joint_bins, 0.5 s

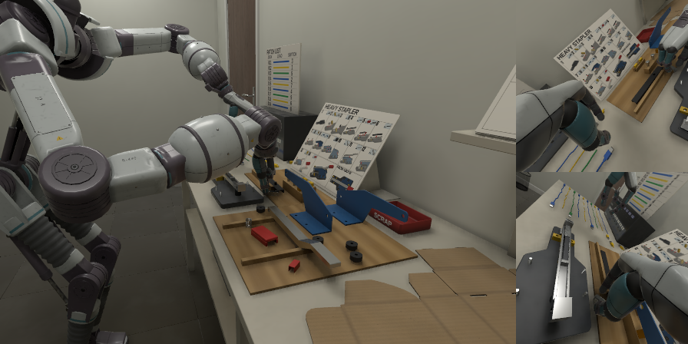R joints 57 43 -36 100 76 -67 -43, 699 -182 35, 10 4 -99, 29 95 7, 9, tips 21 37 153, 23 79 155, 8 54 93. L joints 129 51 -122 123 47 -52 76, 659 139 145, 0 0 -100, -97 26 0, 13, tips 21 -34 153, 23 -81 155, 9 -54 93. Torso joints 468. Camera 534 -1143 385, 14 95 -30, 99 -14 0

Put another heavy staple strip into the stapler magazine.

126 127 127 126 127 130 125 19 128 128 128 128 128 128 128 128 128 128 128 128 128 128 128 128 28 128 128 128 128 128 128 128 128 128 128
